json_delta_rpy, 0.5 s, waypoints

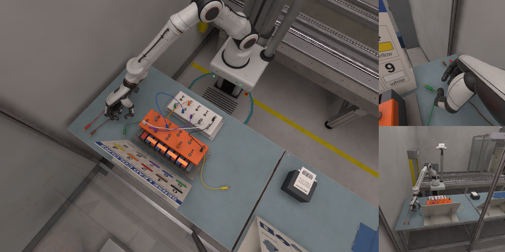R 745 -321 55, 39 37 -84, 68 -73 -1, 13, tips 24 43 155, 25 91 157, 9 62 106, -14 57 94, -30 56 85. Base. Camera 943 160 1113, -32 -14 -94, -53 85 5

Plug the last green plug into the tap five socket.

{"arm": {"position": {"x": 35.2, "y": 28.9, "z": -26.7}, "thumb": {"thumb_x": 0.1, "thumb_y": 0.1, "thumb_z": 0.0}, "index": {"index_x": 0.1, "index_y": -0.4, "index_z": -0.1}, "middle": {"middle_x": -0.2, "middle_y": 0.4, "middle_z": 0.1}, "ring": {"ring_x": 0.0, "ring_y": 0.1, "ring_z": -0.5}, "little": {"little_x": 0.9, "little_y": 0.1, "little_z": -0.2}}}
